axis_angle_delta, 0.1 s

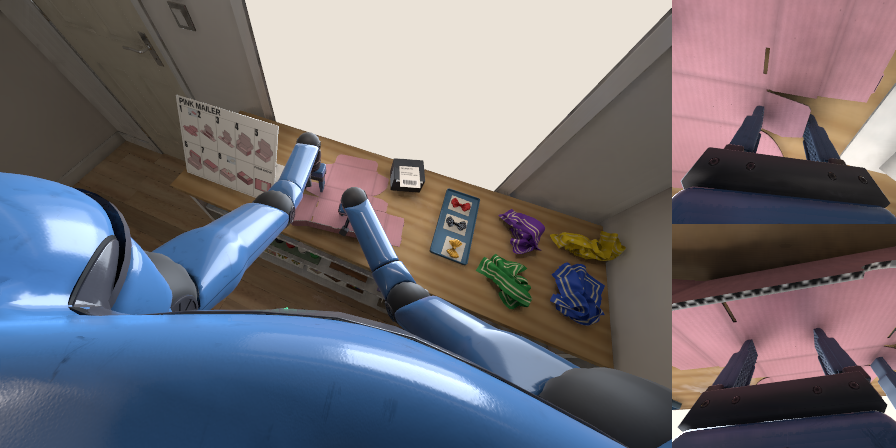R 560 59 19, 33 0 -94, -1 100 0, 80. L 649 244 22, 0 -1 -100, 3 100 -1, 55. Camera 89 15 824, 46 11 -88, 24 -97 0

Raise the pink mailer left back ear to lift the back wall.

right position: 0.0 0.0 -0.8; rotation: -0.15 0.99 -0.03 0.2; gripper: 8.0
left position: 0.3 -0.4 0.1; rotation: 0.69 0.25 0.68 0.6
